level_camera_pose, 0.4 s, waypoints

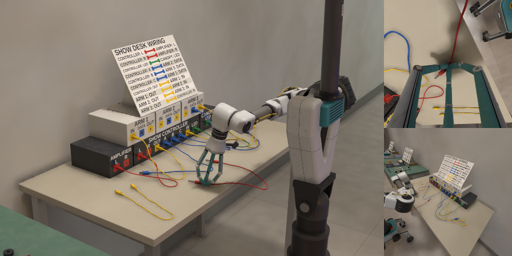R 58 926 1883, -23 97 8, -18 4 -98, 1, tips 0 -5 200, 6 6 199, -4 5 199. Base. Camera 940, 0 35 94, 100 -1 0
R514732721477597508482504402001t500500500i500500500m500500500 B500500500

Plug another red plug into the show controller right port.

R514732721477597508482504402010t500484499i500497500m495493502
